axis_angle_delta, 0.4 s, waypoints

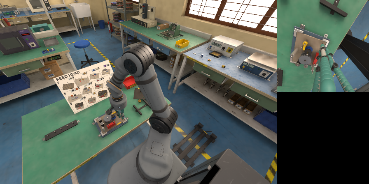R 418 -29 74, 0 0 -100, -42 -91 0, 13. Base. Camera 5 122 762, 56 -40 -72, -58 -81 0

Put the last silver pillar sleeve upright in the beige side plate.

position: 0.0 0.0 -1.0; rotation: -0.03 -0.83 -0.56 0.2; gripper: 0.7
base: 0.0 0.1 0.0
